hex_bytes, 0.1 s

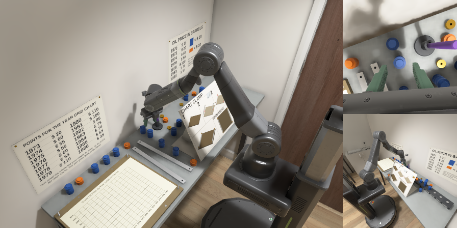R -110 914 1074, -15 97 20, 78 0 63, 50. Base. Camera 1011, 0 62 78, 100 -1 0

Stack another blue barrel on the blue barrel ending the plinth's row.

7E97F68688008008008C4800800800
